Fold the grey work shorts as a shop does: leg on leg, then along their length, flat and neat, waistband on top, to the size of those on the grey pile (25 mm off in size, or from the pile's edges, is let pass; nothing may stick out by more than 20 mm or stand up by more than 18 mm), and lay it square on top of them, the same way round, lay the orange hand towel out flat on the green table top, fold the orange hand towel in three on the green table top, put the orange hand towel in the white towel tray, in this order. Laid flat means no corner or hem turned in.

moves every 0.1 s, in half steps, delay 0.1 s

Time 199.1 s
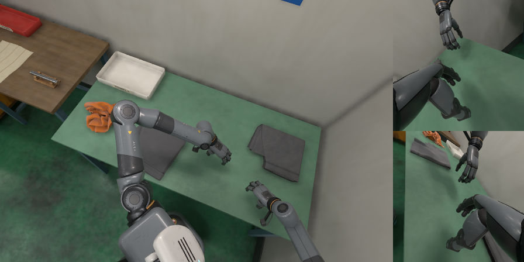C564 R582767299500600500453500588070t517503623i528590624m506590625r484590621e602671206 L533767344500600500407500537070t517497623i528410625m506410624r484410621e435675342

B500500582
B500500581
B500500577
B500500573
B500500569
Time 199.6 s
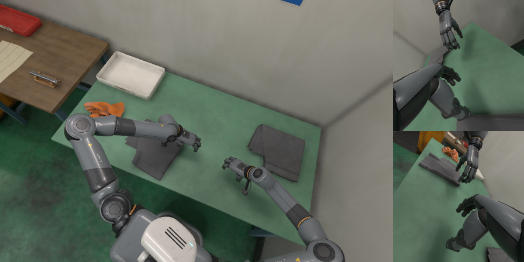C564 R556767325500600500429500570070t517503623i528590624m506590625r484590621e602671242 L496767354500600500400500508070t517497623i528410625m506410624r484410621e403675323

B500500564
B500500558
R501500498 B500500552
B500500545
L503500499 B500500538
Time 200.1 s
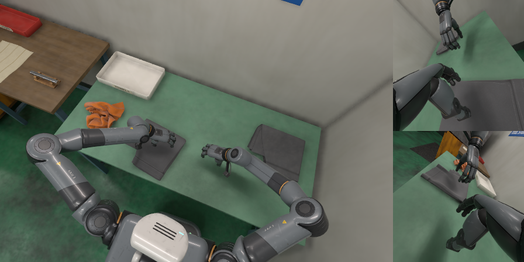C564 R535767338500600500417500555070t517503623i528590624m506590625r484590621e595671267 L470767354500600500401500489070t517497623i528410625m506410624r484410621e383675305

B500500531
R503500499 B500500524
B500500517
R503500499 L503498499 B500500509
hold
